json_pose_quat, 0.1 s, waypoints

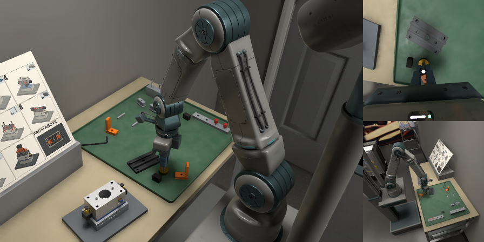R 401 -74 55, 0 0 -100, 31 -95 0, 11. Base. Camera -101 662 922, 41 -67 -62, -81 -58 8
{"arm": {"position": [0.401, -0.074, 0.055], "rotation": [0.001, -0.988, -0.156, 0.001], "gripper": 0.011}, "base": [0.000, 0.000, 0.000]}

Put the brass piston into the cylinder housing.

{"arm": {"position": [0.402, -0.069, 0.148], "rotation": [0.000, -0.988, -0.155, 0.002], "gripper": 0.000}, "base": [0.000, 0.000, 0.001]}
